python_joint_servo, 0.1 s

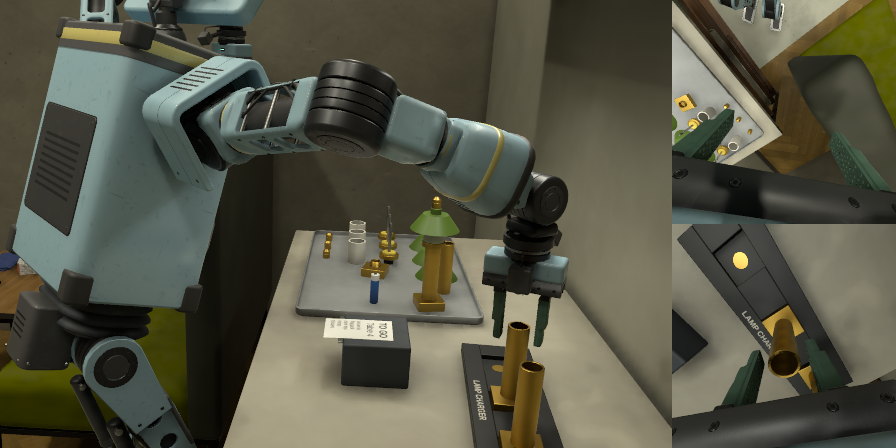R joints 45 107 -54 93 -75 65 -36, 290 -665 957, 1 -1 -100, 41 -91 1, 48. L joints 2 139 37 119 137 -78 47, 353 249 1213, 0 0 -100, 0 100 0, 110. Torso joints 474. Base. Camera -516 -1195 1382, 62 73 -28, 77 -64 4
right.servo_j([0.785, 1.865, -0.938, 1.622, -1.318, 1.128, -0.622])
right.gripper.move(0.048)
left.servo_j([0.040, 2.427, 0.638, 2.076, 2.397, -1.364, 0.813])
left.gripper.move(0.110)
torso.move(0.474)
base.move(0.000, 0.000, 0.000)

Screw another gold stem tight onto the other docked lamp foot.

right.servo_j([0.786, 1.866, -0.937, 1.622, -1.317, 1.130, -0.623])
right.gripper.move(0.044)
